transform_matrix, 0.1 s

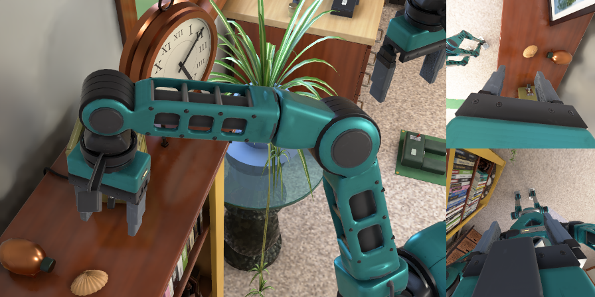R 280 44 229, 0 0 -100, 0 -100 0, 94. L 283 553 171, -2 15 -99, 68 72 10, 62. Camera -164 598 788, 60 -30 -75, -45 -89 0
right matrix: 1.000 -0.001 0.001 0.280 -0.001 -1.000 0.001 0.044 0.001 -0.001 -1.000 0.229; gripper: 0.094
left matrix: -0.730 0.683 -0.020 0.283 0.673 0.724 0.151 0.553 0.118 0.097 -0.988 0.171; gripper: 0.062

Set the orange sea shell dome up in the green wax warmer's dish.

right matrix: 1.000 -0.001 0.000 0.280 -0.001 -1.000 0.001 0.044 0.000 -0.001 -1.000 0.229
left matrix: -0.619 0.785 -0.025 0.285 0.768 0.611 0.190 0.580 0.164 0.098 -0.982 0.141
